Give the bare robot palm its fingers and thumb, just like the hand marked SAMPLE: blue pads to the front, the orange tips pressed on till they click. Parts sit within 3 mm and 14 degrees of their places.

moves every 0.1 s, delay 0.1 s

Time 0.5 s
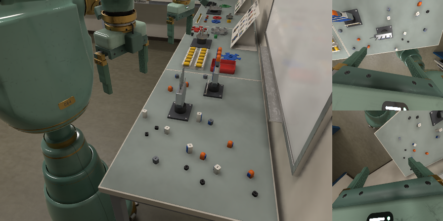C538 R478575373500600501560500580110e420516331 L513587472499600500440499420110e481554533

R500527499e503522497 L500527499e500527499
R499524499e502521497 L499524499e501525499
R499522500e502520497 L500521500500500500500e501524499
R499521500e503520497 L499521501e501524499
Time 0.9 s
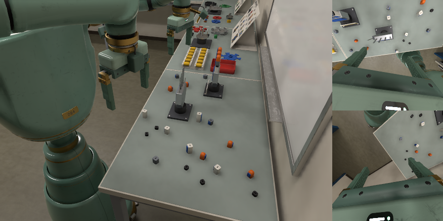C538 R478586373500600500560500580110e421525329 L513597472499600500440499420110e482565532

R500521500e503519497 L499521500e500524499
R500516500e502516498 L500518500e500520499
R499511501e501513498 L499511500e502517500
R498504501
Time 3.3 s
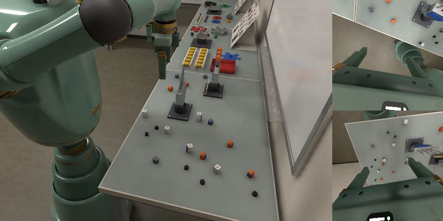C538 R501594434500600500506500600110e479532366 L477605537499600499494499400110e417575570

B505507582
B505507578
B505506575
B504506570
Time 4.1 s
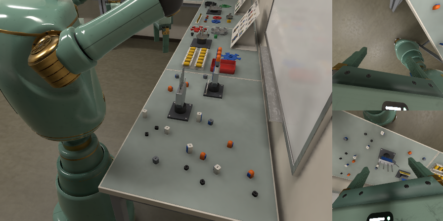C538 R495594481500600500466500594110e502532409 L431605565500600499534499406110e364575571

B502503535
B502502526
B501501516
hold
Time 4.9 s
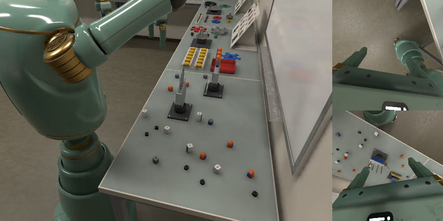C538 R491594490500600500458500591110e504532419 L421605568500600499542499409110e353575569

R503506490500501500460
R508513480500504500460
R511519471500510500460
R513521467500515500466
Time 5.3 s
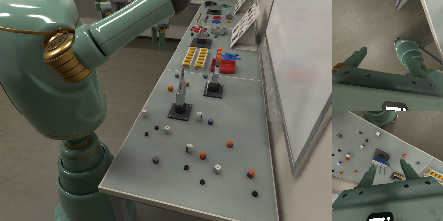C538 R494599482500600500465500594055e508535412 L421605568500600499542499409110e353575569

R512522468500518500500
R512520470500519500500
R511520471500519500500
R511520471500519500500
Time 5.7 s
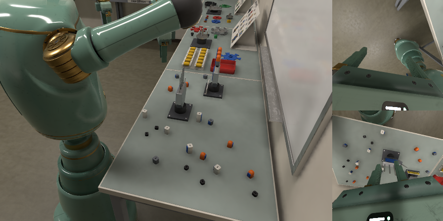C538 R500608469500600500491500600036e513540399 L421605568500600499542499409110e353575569

R511520471500519500500
R511520471499519500500
R511520472500519500500
R511520472500519500500
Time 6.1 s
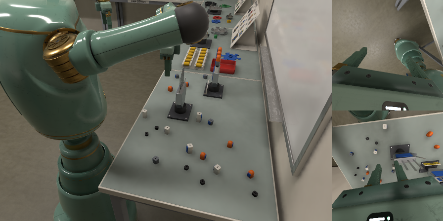C538 R505617457500600500520500598036e515545388 L421605568500600499542499409110e353575569

R511520471500519500500
R511521471500519500500
R511521472500519500500
R511521473499519500500
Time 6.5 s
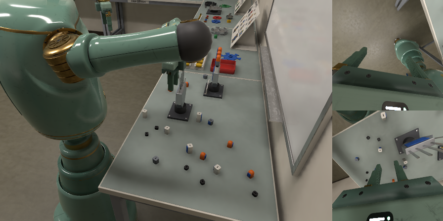C538 R510626445500600501547499588036e515551375 L421605568500600499542499409110e353575569

R510521473499519500500
R510522472500519500500
R511522472500519500500
R511522473500519500500
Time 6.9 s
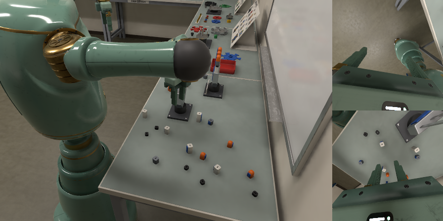C538 R515636433500600500570500571036e513558365 L421605568500600499542499409110e353575569

R510523474500519500500
R510523475500519500500
R510524474500519500500
R510526475500519500500
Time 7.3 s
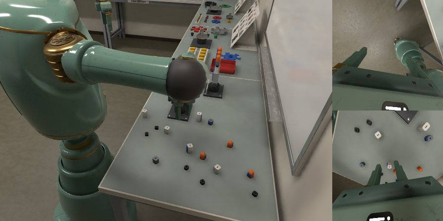C538 R519646422499600500587500549036e510564355 L421605568500600499542499409110e353575569

R510529475500519500500
R510531476500517499500
R507530481500512499500
R504525488500506500500
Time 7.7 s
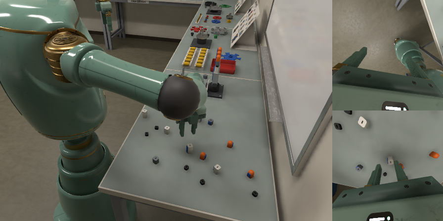C538 R523659412500600500596500526036e507571350 L421605568500600499542499409110e353575569

R502514494
hold
R500500500
hold
hold
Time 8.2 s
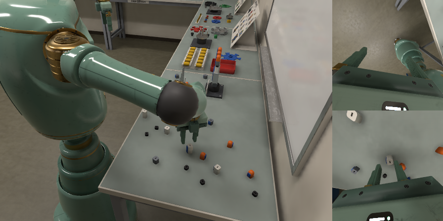C538 R524663410500600500597500525036e507572350 L421605568500600499542499409110e353575569

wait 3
R500499501
hold
R500499500
hold
hold
R502510499500501500500
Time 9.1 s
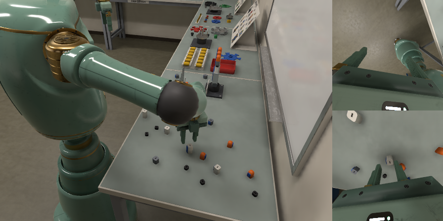C538 R524663411500600500597500525036e507572350 L421605568500600499542499409110e353575569

R504520498
R503522498
R501519499
R500515500
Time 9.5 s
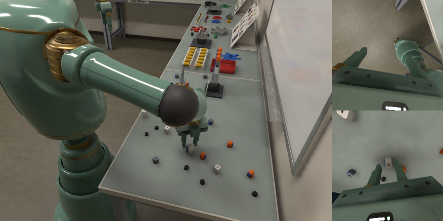C538 R525670410499600500597501524036e508576353 L421605568500600499542499409110e353575569

R500511500500501499500e502503505
R500505500
hold
hold
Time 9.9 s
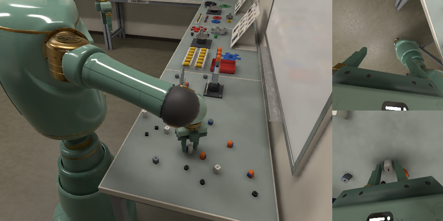C538 R525674410500600500597500523036e508577354 L421605568500600499542499409110e353575569

R500500500500500500464
R500500500
hold
hold
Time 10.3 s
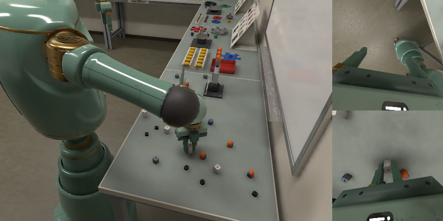C538 R525674410500600500597500523021e508577354 L421605568500600499542499409110e353575569

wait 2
R500487501
R500474504
R498461512500503500500
R497455521500506500500
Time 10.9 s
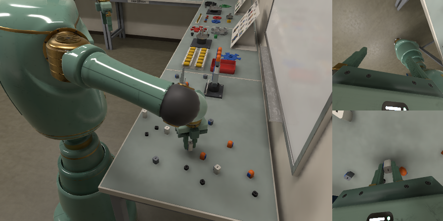C538 R525667411500600500597500523021e508573353 L421605568500600499542499409110e353575569

R496452528499509500500
R496453533499509501500
R495455535500509501500
R495456536500510501500
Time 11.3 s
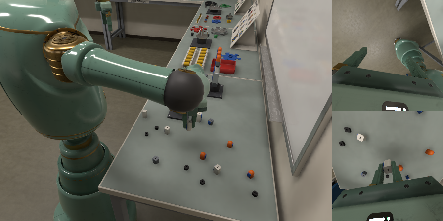C538 R523647424500600500599500510021e512565359 L421605568500600499542499409110e353575569

R495457536500510500500e510478529
R496457537500510500500
R496458538500510500500
R495460540500509500500
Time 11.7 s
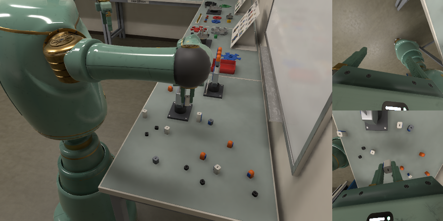C538 R521628440500600500600500495021e515556372 L421605568500600499542499409110e353575569

R494463541500509500500
R494465544500509500500
R494472547500509500500
R494482547500508500500
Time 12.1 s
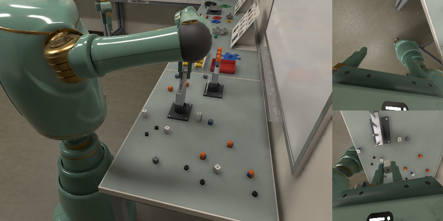C538 R519613458500600500598500482021e516549390 L421605568499600499542499409110e353575569

R495495539501505499500
R497505528501502499500
R499506514501501500500
R499503504
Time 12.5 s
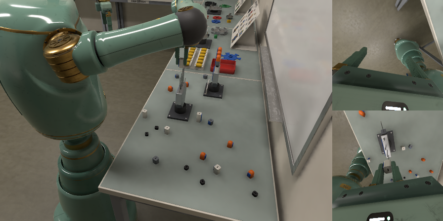C538 R517611473500600499597500475021e515550402 L421605568499600499542499409110e353575569

hold
hold
hold
hold
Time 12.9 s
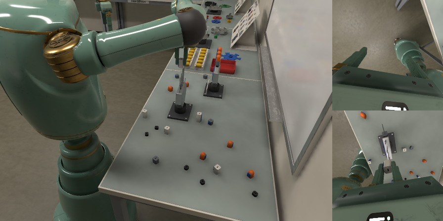C538 R517612474500600500597500475021e515550402 L421605568500600499542499409110e353575569

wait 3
R500499499
hold
R500500499
hold
hold
R501506500
R502512500
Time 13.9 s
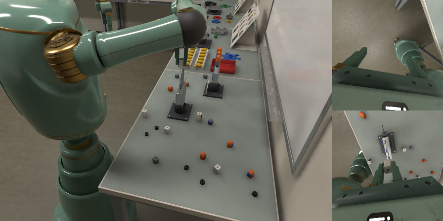C538 R517613473500600500597500475021e515551402 L421605568500600499542499409110e353575569

R501514499
R500513499
R500511499
R500509500
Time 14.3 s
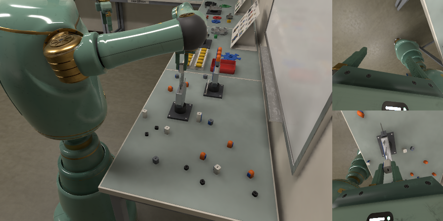C538 R518618473500600500597500475021e516554402 L421605568500600499542499409110e353575569

hold
hold
hold
R499510499
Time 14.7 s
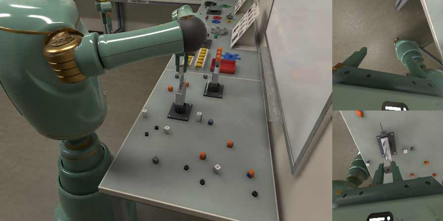C538 R518620473500600500597500475021e516555402 L421605568500600499542499409110e353575569

R499522500
R500532500
R500536500
R499533500
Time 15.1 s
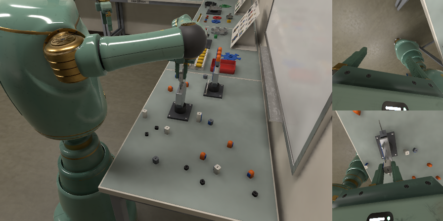C538 R518632473500600499597500475021e517562403 L421605568500600499542499409110e353575569

R499525500501500499515
R499514500
hold
hold
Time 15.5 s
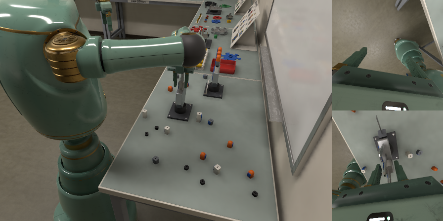C538 R518639473500600500597500475036e517566404 L421605568500600499542499409110e353575569

hold
hold
R500487499
R500474499
R500461500
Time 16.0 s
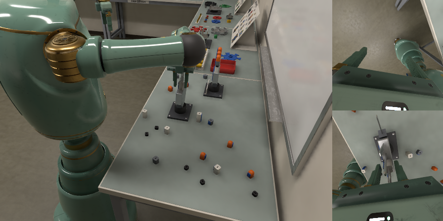C538 R518636473501600500597500475036e517563403 L421605568500600499542499409110e353575569

R501454499
R503456493499501500500
R505466484499503500500
R509482470500506500500
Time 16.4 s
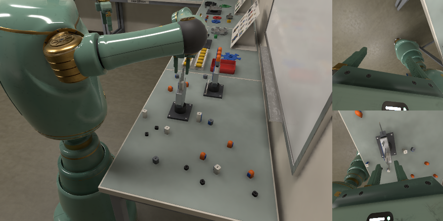C538 R519618471501600500596499474036e516552399 L421605568500600499542499409110e353575569

R513498458500508501500
R516511451500510501500
R516519450499512500500
R515524451499513500500
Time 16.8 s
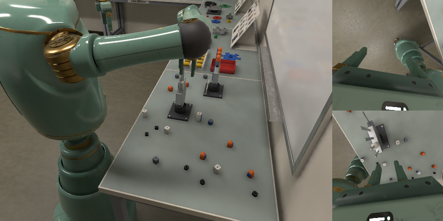C538 R524618453500600501592500461036e516554380 L421605568500600499542499409110e353575569

R515527453500512500500
R515528453500512500500
R515529453499512500500
R515530454500513500500
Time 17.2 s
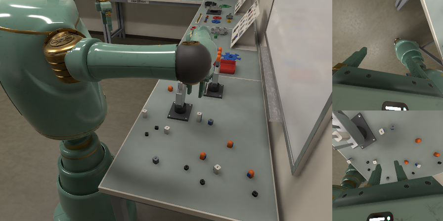C538 R531630433500600500584500445036e513561363 L421605568500600499542499409110e353575569

R515530455500512500500
R514531455500512500500
R515530455500512500500
R515531455500512500500
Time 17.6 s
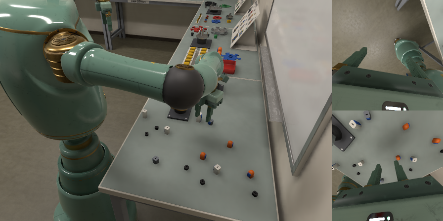C538 R537643414500600500572500431036e507568350 L421605568500600499542499409110e353575569

R514532456500512500500
R514533456500512500500
R513532458499510499500
R511527466499507499500
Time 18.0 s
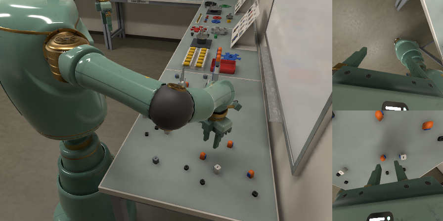C538 R544657395499600500559501419036e502573343 L421605568500600499542499409110e353575569

R507520477
R504510488
R501503496
hold
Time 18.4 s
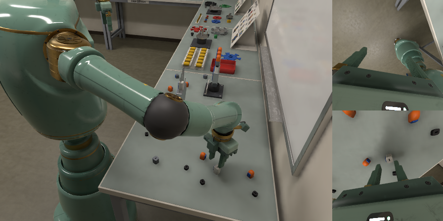C538 R547665386500600500555500417036e501575342 L421605568500600499542499409110e353575569

hold
hold
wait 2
R500499501
hold
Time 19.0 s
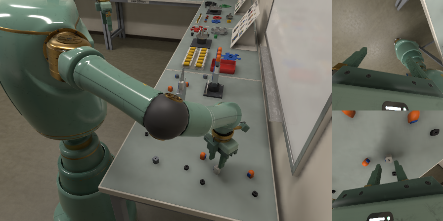C538 R546665386500600499555499417036e501575342 L421605568500600499542499409110e353575569

hold
R500500500
hold
R500501500
R502508499501499500500
R503516498501497500500
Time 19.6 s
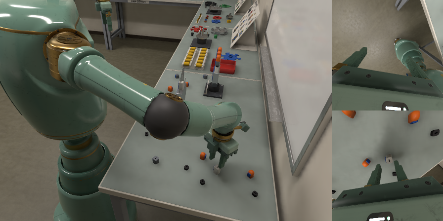C538 R547666386500600500556500417036e502576343 L421605568500600499542499409110e353575569

R503519498500497500500
R502517499500498500500
R500512500500499500500e504502506
R500508500
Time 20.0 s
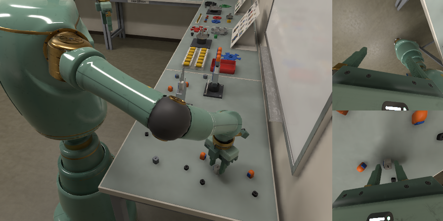C538 R548673386500600500559500419036e503578346 L421605568500600499542499409110e353575569

R500504499
R499502499
hold
R500500500500500500464
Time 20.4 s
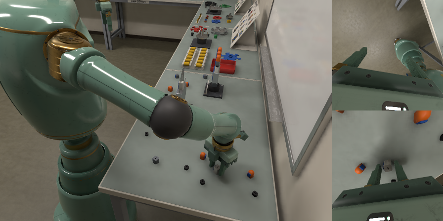C538 R548674386500600500559500419036e504579346 L421605568500600499542499409110e353575569

hold
hold
hold
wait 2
R499489502
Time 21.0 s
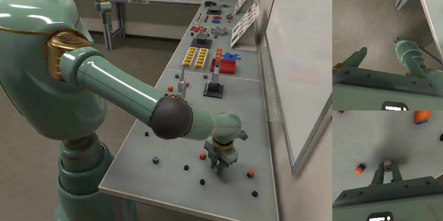C538 R548675386500600500559500419021e504579346 L421605568500600499542499409110e353575569

R497478506500499500500
R493470516500497500500
R489465527500494500500
R487463533500492500500
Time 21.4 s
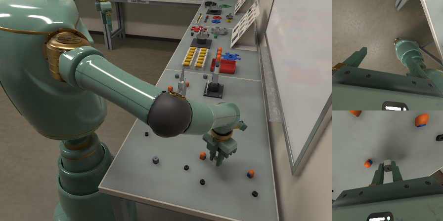C538 R545663392500600500562500422021e503574345 L421605568500600499542499409110e353575569

R486464535500490501500
R485465537499489501500
R485465538499489500500
R485465538500490500500
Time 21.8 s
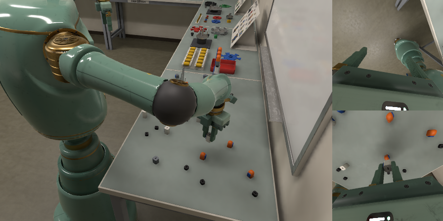C538 R539648408501600499574499432021e506568349 L421605568499600499542499409110e353575569

R485466537500489501500
R485467537500489501500
R485467538500490501500
R485467539500489500500e511482527
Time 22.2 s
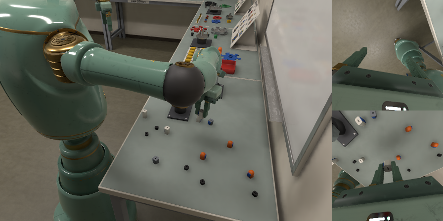C538 R533633424500600500583500444021e511562358 L421605568499600499542499409110e353575569

R485468539500489500500e510481529
R484469540500490500500e509480532
R484471541500490500500e508483535
R484473542500489500500
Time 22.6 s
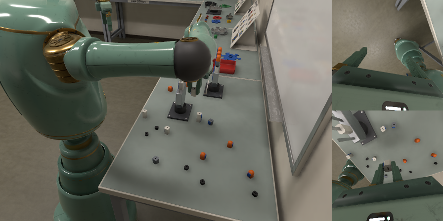C538 R526620441500600499591499458021e515554372 L421605568499600499542499409110e353575569

R483476543500489501500
R482482544500490500500
R483489544500492500500
R486498536501495500500
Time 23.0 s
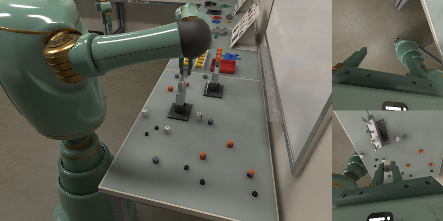C538 R519612460500600499596500472021e516550390 L421605568499600499542499409110e353575569

R490506524501498500500
R495506512501499500500
hold
hold
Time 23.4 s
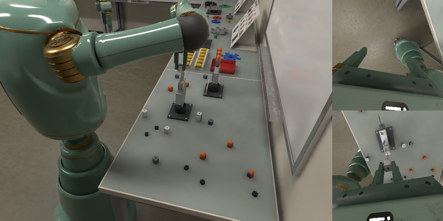C538 R516614467500600499597500474021e516551396 L421605568500600499542499409110e353575569

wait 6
R500500499
hold
hold
hold
R499506499
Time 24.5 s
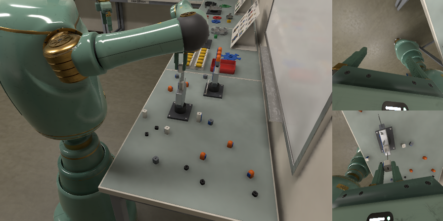C538 R516614467500600499597500474021e516551396 L421605568500600499542499409110e353575569

R499512499
R499514499
R499513499
R499511499
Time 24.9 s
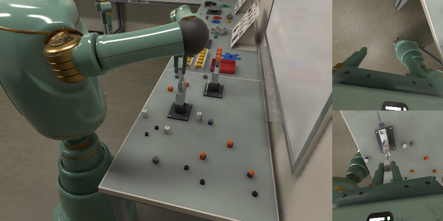C538 R516619467500600499597500474021e517554396 L421605568500600499542499409110e353575569

R500510499
hold
hold
R499500499
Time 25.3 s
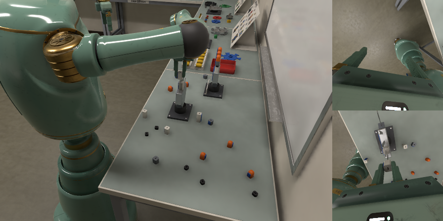C538 R516622467500600500597500474021e517556396 L421605568500600499542499409110e353575569

hold
R499501499
R499509499
R500519499
R499528499
R499533499
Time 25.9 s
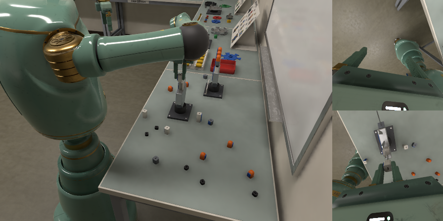C538 R516628467500600500597500474021e517560396 L421605568500600499542499409110e353575569

R499530499
R499523500500500500515
R499513500
hold
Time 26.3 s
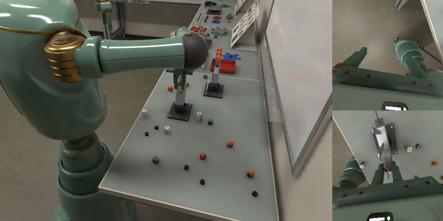C538 R516639467500600499597500474036e518566397 L421605568500600499542499409110e353575569

hold
hold
hold
R500487499
R500473499
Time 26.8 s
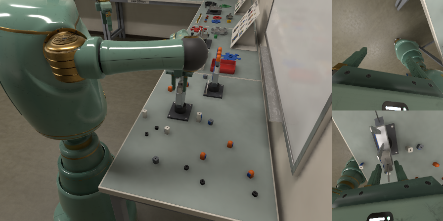C538 R516638467500600500597500474036e518565397 L421605568500600499542499409110e353575569

R500460500
R500455500499502500500
R501458499499507500500
R502465499500512500500
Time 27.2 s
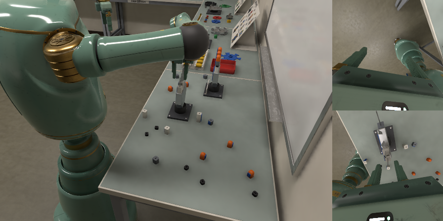C538 R516620467500600499595500470036e517555396 L421605568500600499542499409110e353575569

R503475498500516500500
R505483498500518500500
R507489497500520500500
R509493497500520500500
